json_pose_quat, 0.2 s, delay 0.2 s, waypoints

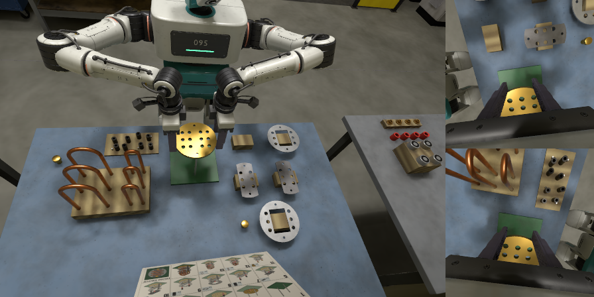R 432 -101 178, 1 1 -100, -100 -5 -1, 61. L 425 59 180, 1 1 -100, 100 4 1, 61. Base. Camera 898 -77 872, -52 18 -84, 11 98 15
{"right": {"position": [0.432, -0.101, 0.178], "rotation": [0.007, -0.723, 0.691, -0.001], "gripper": 0.061}, "left": {"position": [0.425, 0.059, 0.180], "rotation": [0.001, -0.694, -0.720, -0.007], "gripper": 0.061}, "base": [0.000, 0.000, 0.000]}

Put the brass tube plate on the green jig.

{"right": {"position": [0.429, -0.086, 0.182], "rotation": [0.027, -0.722, 0.691, 0.017]}, "left": {"position": [0.425, 0.044, 0.183], "rotation": [-0.022, -0.693, -0.721, 0.008], "gripper": 0.059}}
